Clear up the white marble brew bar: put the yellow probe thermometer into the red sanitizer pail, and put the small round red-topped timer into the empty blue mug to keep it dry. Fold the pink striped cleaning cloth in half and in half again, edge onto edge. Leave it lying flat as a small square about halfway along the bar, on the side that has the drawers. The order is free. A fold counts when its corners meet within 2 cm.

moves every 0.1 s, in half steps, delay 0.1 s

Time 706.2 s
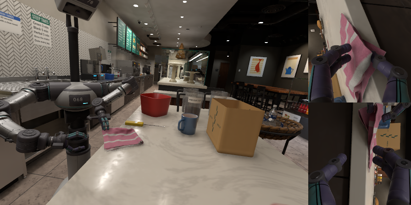C513 R434575381588521544519402509032t500478596i508521597m492521597e347552384 L450570400545547424476588540020t500515596i508485597m492484597e465523467

L499504502t500498500i500503500m500503500
L498504503t500496500i500505500m500504500
L498504503t500498501m500504500
L498504503t500497501i500505500m500504500
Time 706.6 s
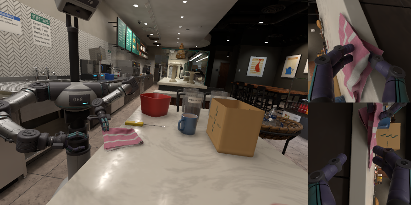C513 R434575381588521544519402509032t500478596i508521597m492521597e347552384 L450571401545547424476588540012t500512595i508489597m492488597e465524467

L498504503t500496500i500505500m500504500
Lt500496500i500505500m500504500
L499502502t500495500i500505500m500504500
Lt500496500i500505500m500505500
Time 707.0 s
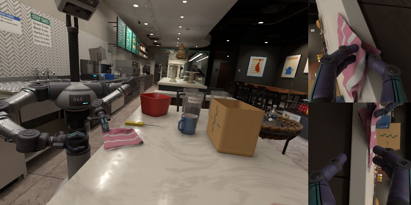C513 R434575381588521544519402509032t500478596i508521597m492521597e347552384 L449572401545547424476588540002t500507596i508495597m492493597e465524466

Lt500495500i500505500m500505500
Lt500495500i500505500m500505500
Lt500495500i500506500m500506500
Lt500493499i500506499m500507499
